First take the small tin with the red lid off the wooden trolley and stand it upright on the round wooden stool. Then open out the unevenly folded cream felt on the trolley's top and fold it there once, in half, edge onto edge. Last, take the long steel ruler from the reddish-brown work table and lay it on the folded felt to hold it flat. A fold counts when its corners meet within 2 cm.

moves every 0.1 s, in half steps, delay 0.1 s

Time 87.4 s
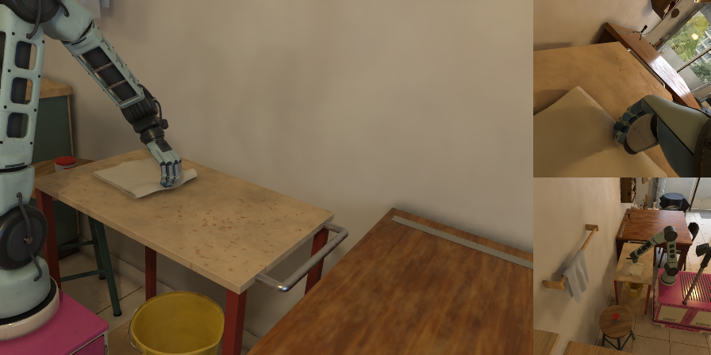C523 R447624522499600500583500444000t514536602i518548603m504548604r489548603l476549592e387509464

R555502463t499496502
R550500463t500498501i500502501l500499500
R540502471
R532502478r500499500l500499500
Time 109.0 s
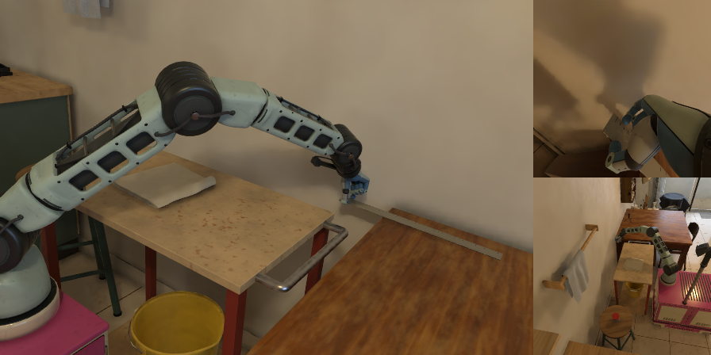C523 R571626523511599492556500583019t515517591i514560592m505538553r491535547l482535543e467550455

R473502516
R488498505
hold
hold
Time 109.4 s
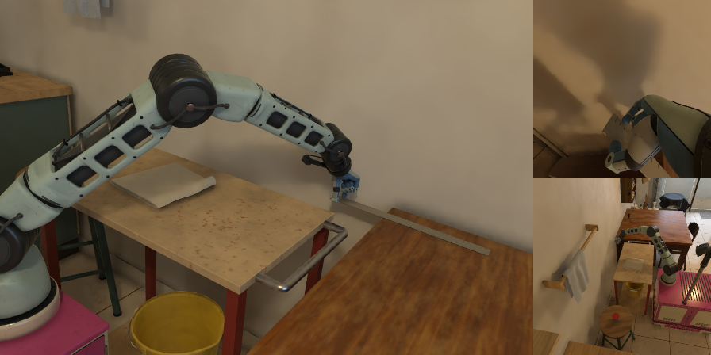C523 R566628526511599492556501583019t515517591i514560592m505538553r491535547l482535543e464547456

Rt499510497i502489496r500501499
Rt500505499i501495499
Rt500499500i500501500r500499500
Rt500498500i500502500r500499501
Rt499496500i499504500
Rt499494500i499508500m500499502r500500502l500500501
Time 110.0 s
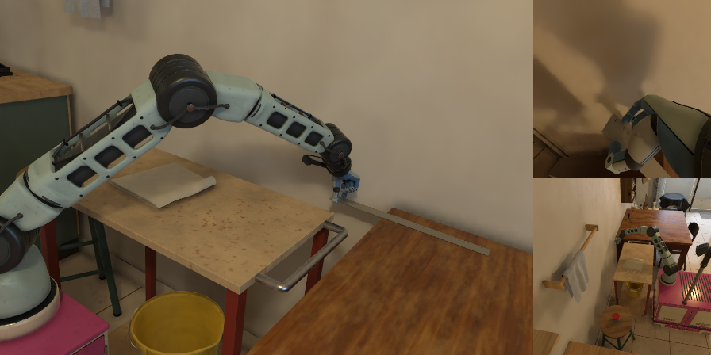C523 R566628526511599492556501583021t515515591i514561592m505538553r491535547l482535543e464547456

Rt498495499i499507499m500499506r500500503l501498502
Rm500499507r500499503l500498504
Rm500499506r500499505l500499503
Rm500500504l500500502
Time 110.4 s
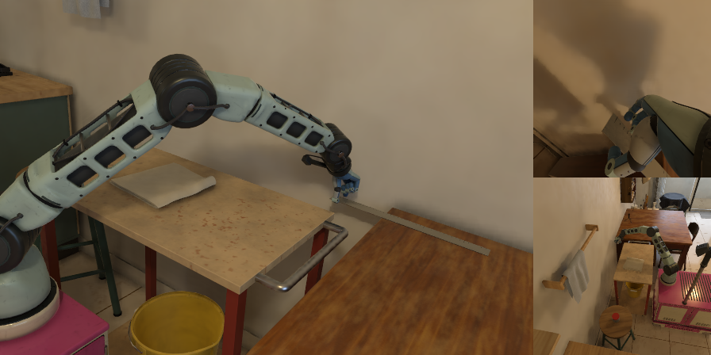C523 R566628526511599492556501583029t513510591i513568591m505536559r491534551l482533546e464547456

Rr500500504l500500501
Rr500500502l500500501
Rm500500501l500500501
Rl501500501
Rl501500501
Rl500500501
R505488494l500500502
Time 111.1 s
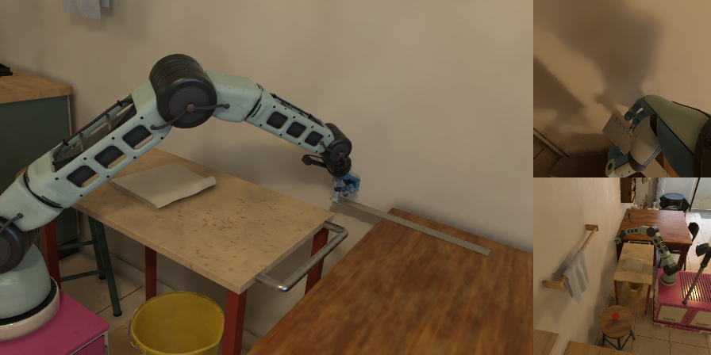C523 R566628526511599492556501583030t513510591i513568591m505536562r492534555l482533548e464547456

R516478487
R534480476
R554488465
R569494453
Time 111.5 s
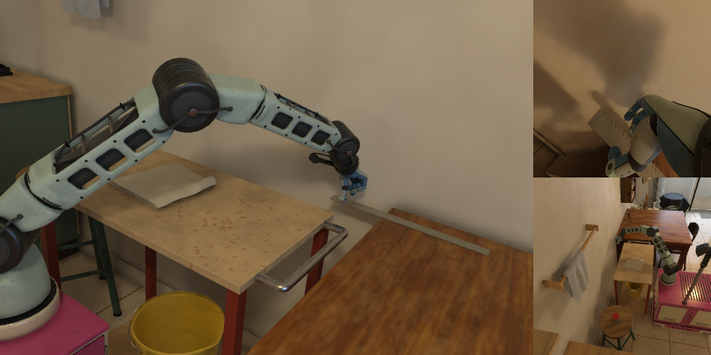C523 R570625523511599492556501583030t513510591i513568591m505536562r492534555l482533550e466548455

R573498449
R575498449
R574498450
R571498450
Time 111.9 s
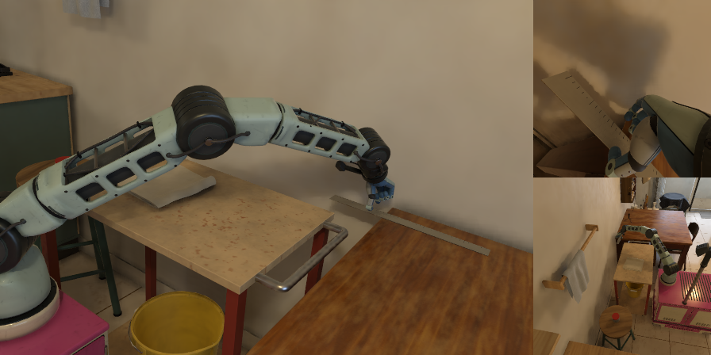C523 R588625511511599492555501583030t513510591i513568591m505536562r492534555l482533550e475560452

R567496455
R554498465
R535498475
R517496486
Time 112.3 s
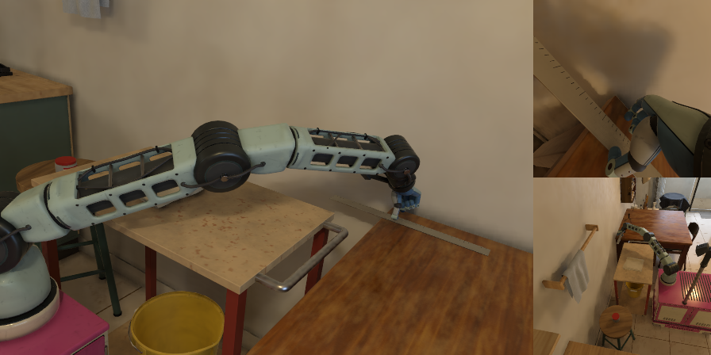C523 R602625502511599492555500583030t512510591i513569591m505536562r492534555l482533550e484577453

R505496494
R498496499
hold
hold
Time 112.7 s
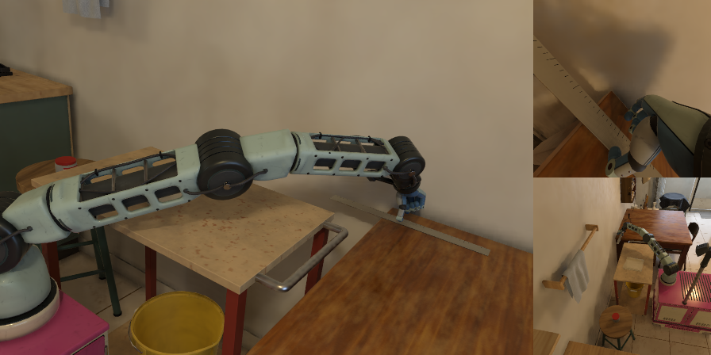C523 R603625501511599492555500583030t512510591i513568591m505536562r492534555l482533550e485581454

R497504497
R494512492
R495510490
R497502495
hold
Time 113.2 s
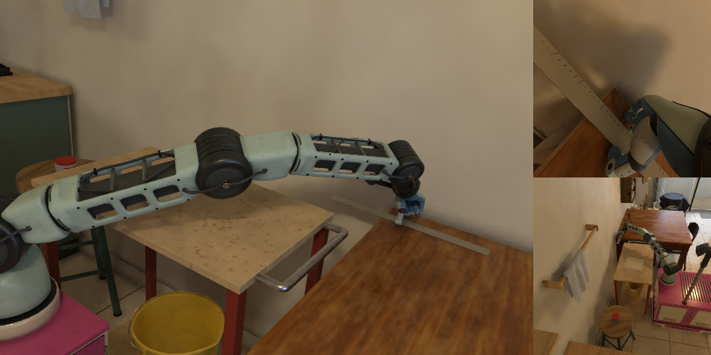C523 R603627499511599492556500583030t513510591i513568591m505536562r492534555l482533550e485580452

hold
R497496500
R497500500
R497504500
R497506500
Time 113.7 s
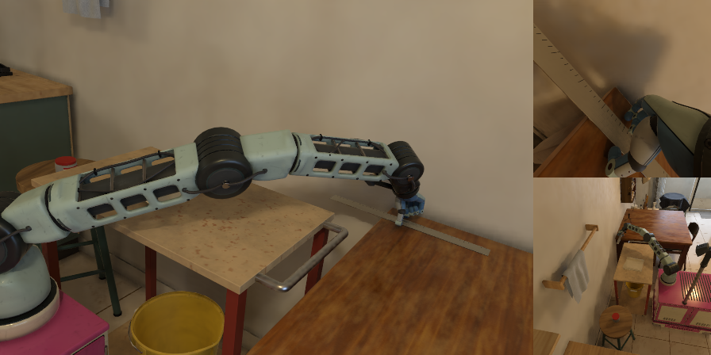C523 R603628499511599492556500583030t512510591i513568591m505536562r492534555l482533550e485580452

R497496500
hold
hold
hold
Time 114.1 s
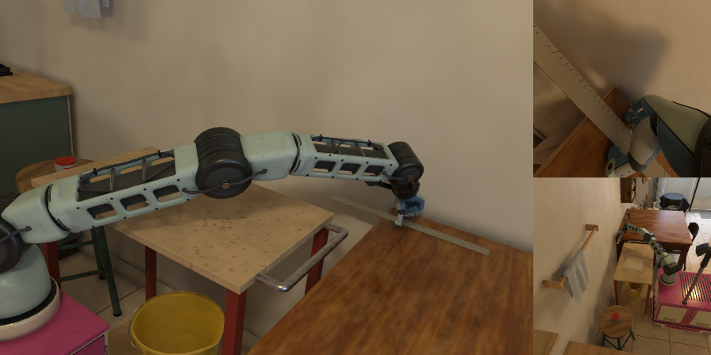C523 R603628499511599492556500583030t512510591i513569591m505536562r492534555l482533550e485580452

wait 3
R498498499
Rt501505500i501495501
Ri501495500
hold
Rt500503500i500495500
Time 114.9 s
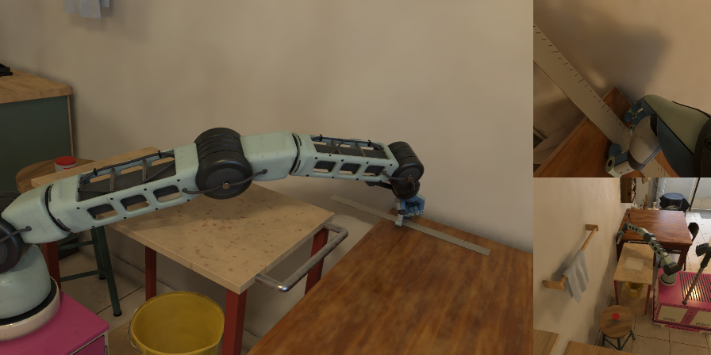C523 R603628499511599492556500583024t513514591i514565591m505536562r492534555l482533550e485580452

Rt500502500i500495501
Rt500502500
Ri501495501
Rt501503500i501495500
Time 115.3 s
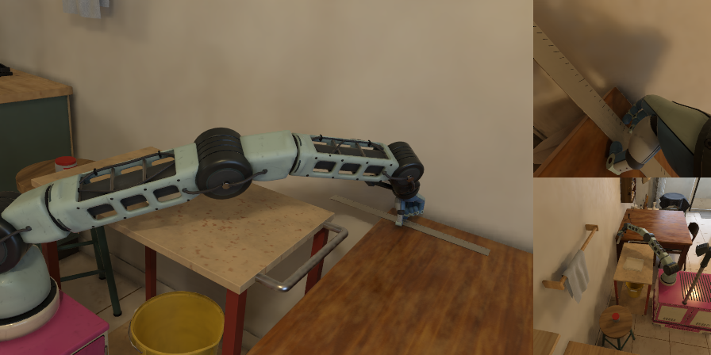C523 R603628499511599492556500583019t513516591i514560592m505536562r492534555l482533550e485580452

Rt500499499i500499499
Rt500503499i500497498m500500498r500500499l500500499
Ri500496498m500500497r500500497l501500498
Rt500505499i501495499
Rt500504499m500500497l501500498
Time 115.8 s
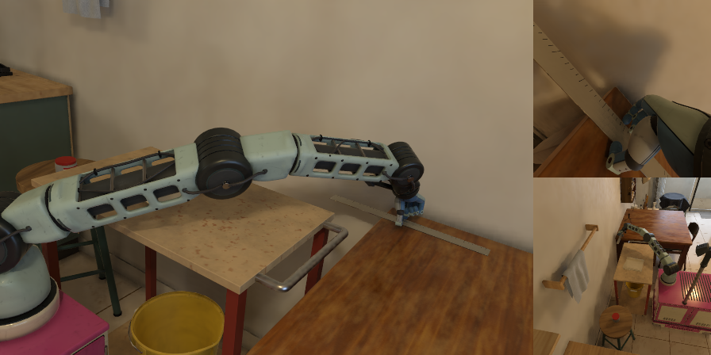C523 R603628499511599492556500583019t514516591i514560591m505536560r492534553l482533549e485580452

Rm500500497r500500498l500500498
Rr500500498
R497494500t500506498i501493498m500500497r500500498l500500498
R497484500t500509497i501489496r500500498
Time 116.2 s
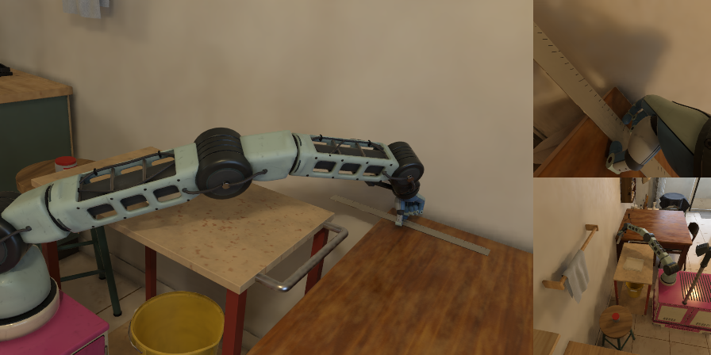C523 R603628499511599492556500583019t514517591i514560591m505536557r492534551l482533547e485580452

R497472500t501510497i502489496m500500498r500501498l501501498
R494466500t501511496i502488495m500501498
R489462501r500501498l500501498
R476452503
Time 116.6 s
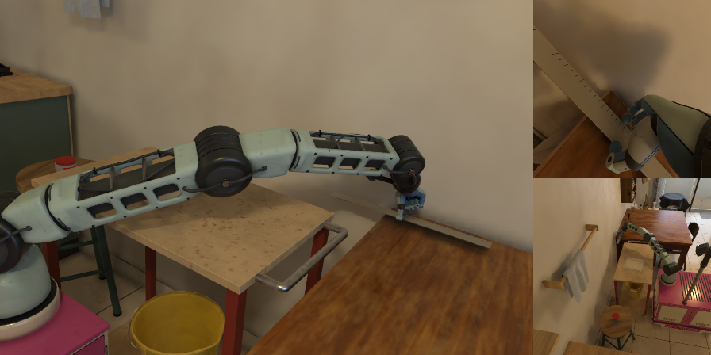C523 R602623500511599492556500583019t514517591i514560592m505537554r492534549l483534544e485579453

R465444504
R456442505
R449448507501504498500
R438458511501512498500t500511496m500501499r500501499l500501499
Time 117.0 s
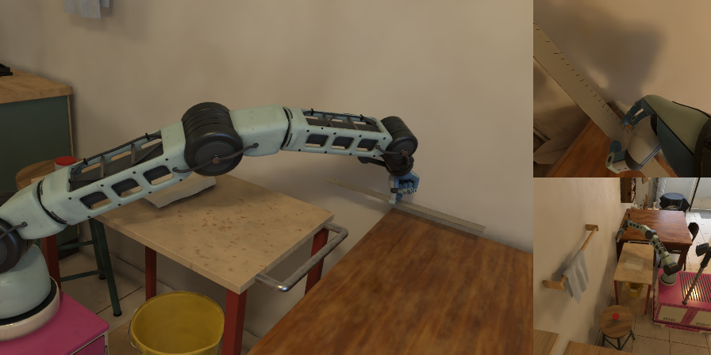C523 R596614500511599492556500583019t514517591i514560592m505537554r492535548l482534543e479567450

R424468512500520500500
R406482515500528500500
R395492515500532500500
R394496517500534500500
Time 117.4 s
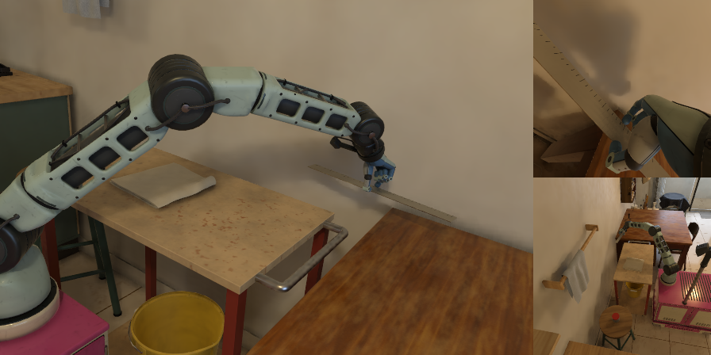C523 R578608504510599491569500572020t514517591i514560592m505538553r492535547l482535542e464546450

R392496518500534500500
R392496518498534499500
R395496515497534500500
R392496518499534502500
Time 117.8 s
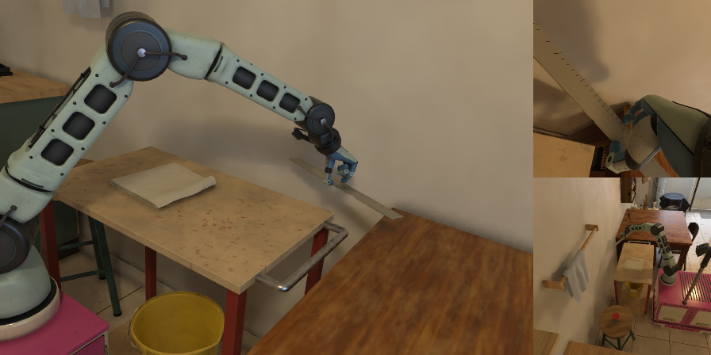C523 R555608508508599488585499552020t514517591i514560592m505538553r492535547l482535542e442528459

R391494517500534500500
R394494517500532500500
R394496517500534500500
R395498518498534499500
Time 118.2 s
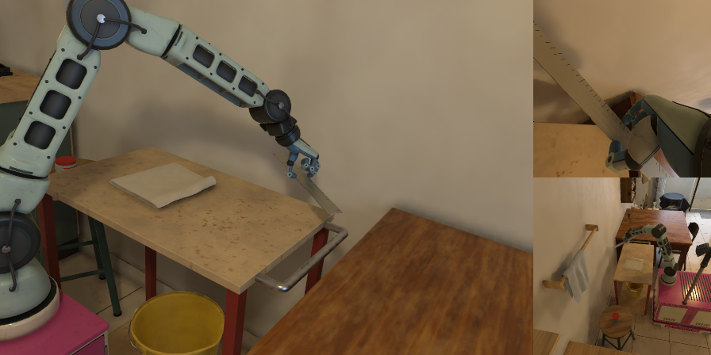C523 R532608512504599487596500529020t514517591i514560592m505538553r492535547l482535542e421519470

R394496520498534499500e419480518
R395494518499534502500e428482504
R395496515499534502500e435484499
R391498520500534500500t499511496r499501500
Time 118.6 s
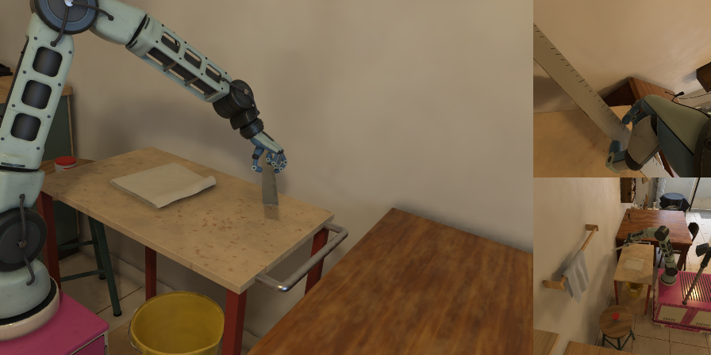C523 R509608515501599486600500504020t514517591i514560592m505538553r492535547l482535542e403515474

R394498517500534500500
R394498517499534502500
R392496518499534502500
R391498520500534500500
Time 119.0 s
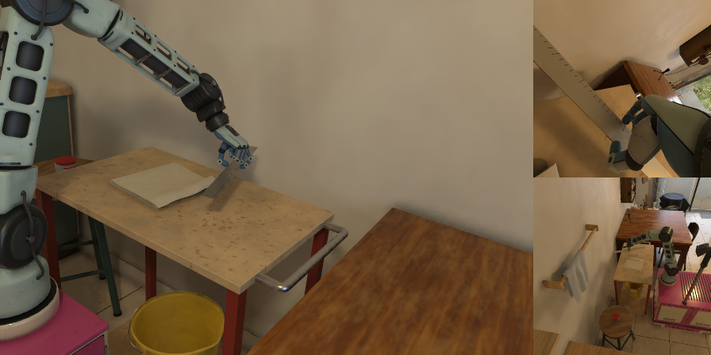C523 R486609519497599486598500479020t513517591i514560592m505538553r491536547l482535542e391512472

R394498517500534500500
R395498518499534502500
R395502518499534502500t501508498i501493498
R402508516499532502500t501504500i500496501
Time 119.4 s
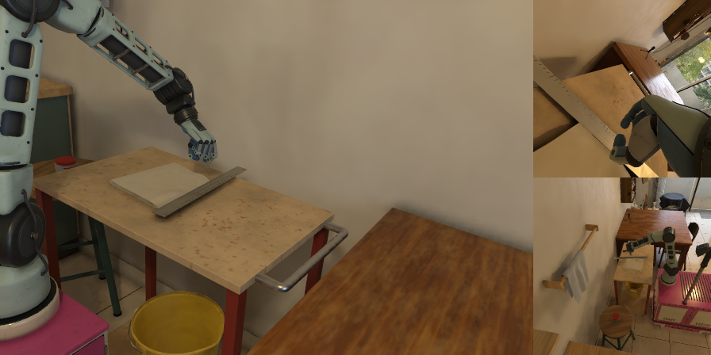C523 R467609523495599488591499458005t513526588i516549587m505538553r491536547l482535542e385510469

R423512513499526502500t501497503i499500505m500498510r501498509l501497508
R459506507t501498503i500500504
Rt500500502i500498502
R497498500t500503501i500496501l500500502
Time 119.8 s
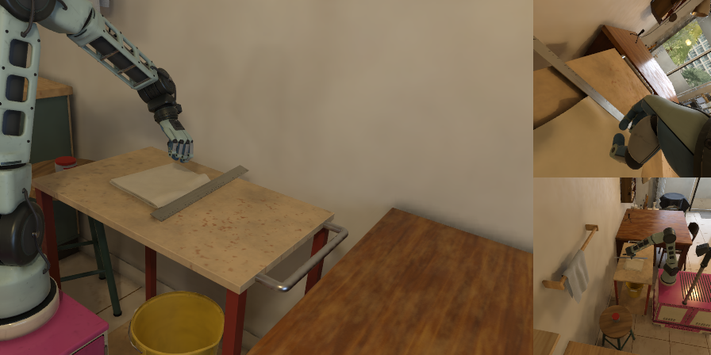C523 R451611526493599488582499442003t515527590i516548592m505536561r492534555l482532549e382510470

Rt500505500i500495500
R501498498t500498500i499506500
R515502495504498501500t499489500i498516499
R529508491509494502500t498481501i497523500
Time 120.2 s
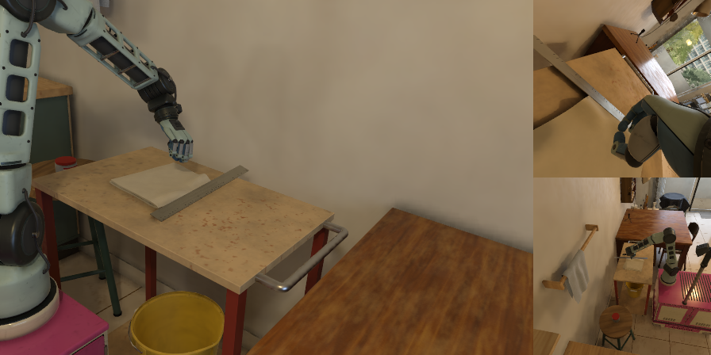C523 R452611526492599488582500443000t515529591i515547592m505536562r492534556l482532550e382510470

R536512489512492505500i498518500
R539514488513492506500t498490500
R540514487512492505500
R539514488513492503500
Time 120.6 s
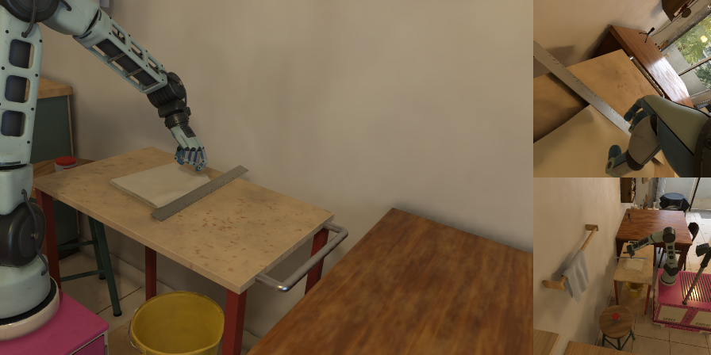C523 R458614524489599495584506447027t513512591i513568592m505536563r492534556l482532550e384510469

R539514488513492503500t501499500
R539512488512492505500
R538512490512492505500
R532510490510494503500
